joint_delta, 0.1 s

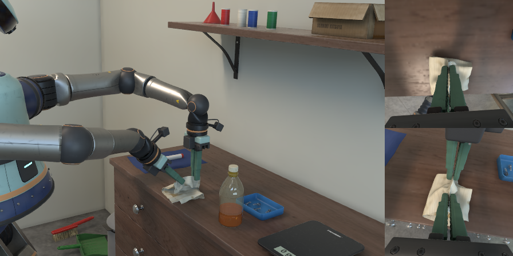R joints 85 -22 -106 62 -127 42 57, 465 296 54, 47 55 -69, 76 -65 1, 4. L joints 94 52 -102 80 -85 81 76, 508 339 55, 1 -1 -100, 75 -66 1, 3. Torso joints 304. Camera 727 -935 581, -17 95 -28, 98 19 3

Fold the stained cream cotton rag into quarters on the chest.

R515513493508522489491502 L503483503485504506502502 T503
